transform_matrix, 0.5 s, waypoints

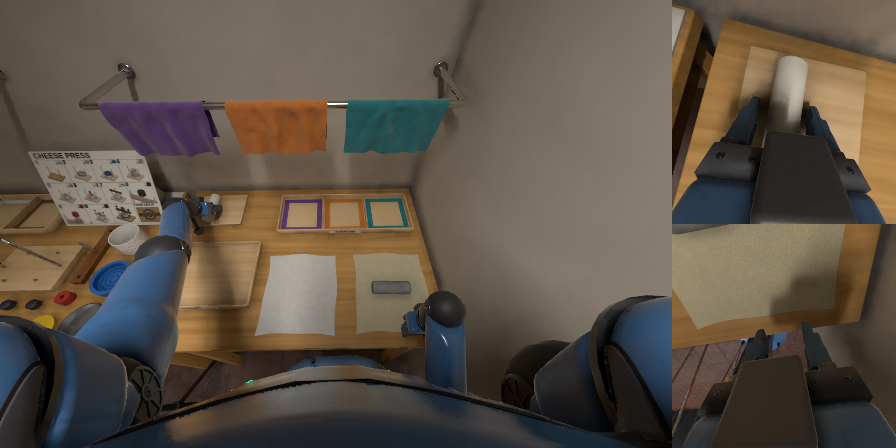R 236 -235 63, 0 0 -100, 0 -100 0, 50. L 748 517 34, 64 1 -77, 3 -100 0, 66. Base. Camera 104 -2 778, 59 -2 -81, -3 -100 0
right matrix: 1.000 0.000 -0.001 0.236 0.000 -1.000 0.004 -0.235 -0.001 -0.004 -1.000 0.063; gripper: 0.050
left matrix: 0.766 0.026 0.642 0.748 0.022 -1.000 0.014 0.517 0.642 0.003 -0.767 0.034; gripper: 0.066
base: 0.000 0.000 0.000

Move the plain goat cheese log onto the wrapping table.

right matrix: 1.000 0.000 -0.001 0.236 0.000 -1.000 0.000 -0.235 -0.001 0.000 -1.000 0.064
left matrix: 0.766 0.026 0.642 0.748 0.021 -1.000 0.014 0.517 0.642 0.003 -0.767 0.035; gripper: 0.054
